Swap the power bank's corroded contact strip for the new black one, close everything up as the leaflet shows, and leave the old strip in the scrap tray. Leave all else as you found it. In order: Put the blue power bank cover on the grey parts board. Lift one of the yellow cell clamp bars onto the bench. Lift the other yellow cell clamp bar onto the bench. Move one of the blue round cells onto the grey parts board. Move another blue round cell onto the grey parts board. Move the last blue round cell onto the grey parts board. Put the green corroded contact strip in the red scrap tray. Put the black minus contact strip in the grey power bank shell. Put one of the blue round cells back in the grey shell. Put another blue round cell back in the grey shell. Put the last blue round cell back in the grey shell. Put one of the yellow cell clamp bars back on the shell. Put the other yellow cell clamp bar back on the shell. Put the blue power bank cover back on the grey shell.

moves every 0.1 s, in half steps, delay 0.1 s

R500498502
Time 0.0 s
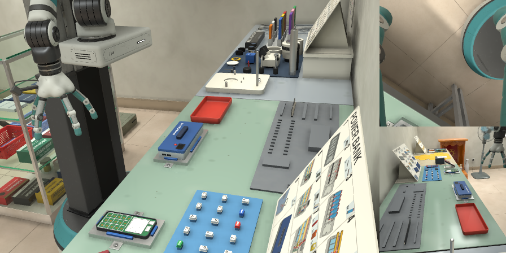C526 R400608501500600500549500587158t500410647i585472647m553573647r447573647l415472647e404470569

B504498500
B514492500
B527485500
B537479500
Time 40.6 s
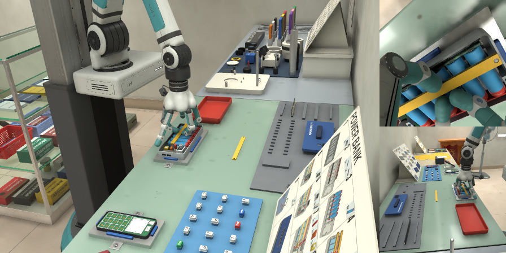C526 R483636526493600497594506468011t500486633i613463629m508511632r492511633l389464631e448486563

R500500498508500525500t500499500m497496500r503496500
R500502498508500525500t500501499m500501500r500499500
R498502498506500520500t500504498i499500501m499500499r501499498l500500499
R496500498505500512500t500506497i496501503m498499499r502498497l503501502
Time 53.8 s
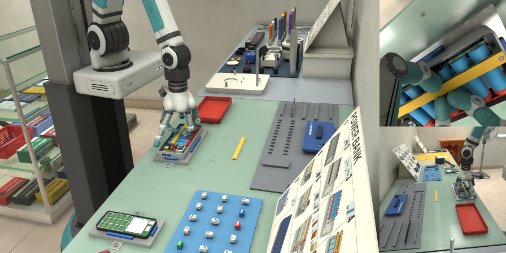C526 R483636525498600495595500468010t500484633i612463629m508510632r493509633l387464629e447485563

R498502500502500506500t500503498i500500501m499500499r501499498l501500501
R500502498505500516500t500505497i497501503m499499498r503497497l504501504
R500500498508500523500t500504498i495502505l506502505
R500500500508500525500i494502505r503497498
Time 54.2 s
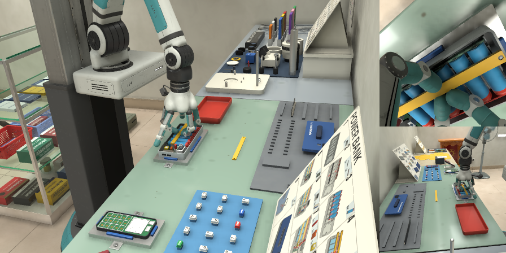C526 R483636525491600498594508468009t500485632i611464630m507509631r493509632l389464631e451487561

R502500500508500521500i494502505l504501503
R500498498505500516500i495502504m499499500l505502504
R498498498503500510500i495502504r502498499l506502504
R498498500
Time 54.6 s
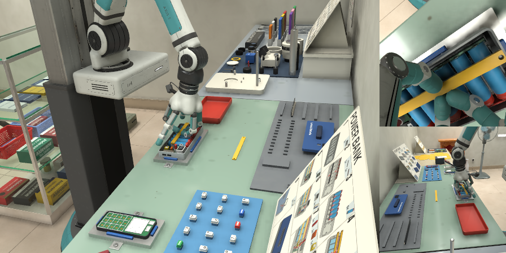C526 R483636524476597503592524469008t500486632i604466636m507509631r494508632l396466637e455490559

hold
Rt500504498i497501502m498498499r502497498l503501502
Rt500504497i496501502m498498498r503496497l504501503
R498498500498500494500t500505497i495501503m497497498l505502503
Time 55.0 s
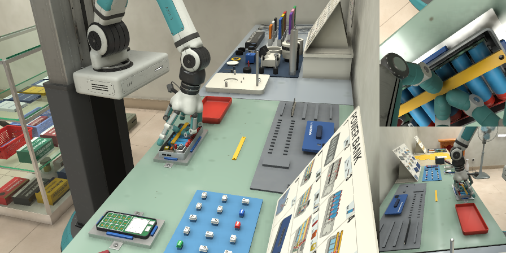C526 R483636524476597503592524469008t500486633i601467639m507509631r494508632l400468639e456490559

R498494502495500486500t500505496i494502503r503495497l507502504
R496488502492500481500i493502504
R494484501492500477500r503495496l505502503
R496486498494500480500i495502503l504501502
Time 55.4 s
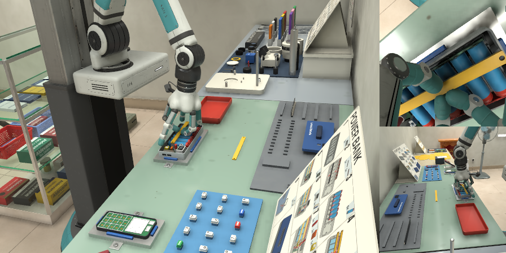C526 R483634525486599499594512468007t500486633i594469643m507508632r494508633l407470643e449486563

R498494498497500490500
R498498500
hold
hold
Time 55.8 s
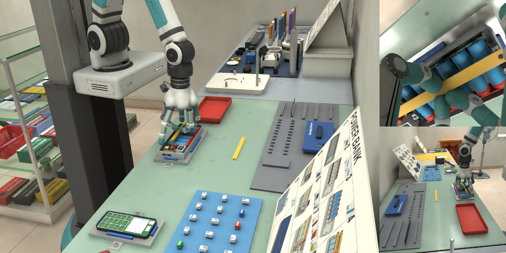C526 R483633524493600497594505468007t500486633i590471645m507508631r494508632l410471645e447485564

R516480495t500504497i499500500m498499499r502497498
R537462487502500502500
R564468477504500502500t500503497i501500499m499500499r501498499l499500500
R586486469504500502500i503499498l497499499
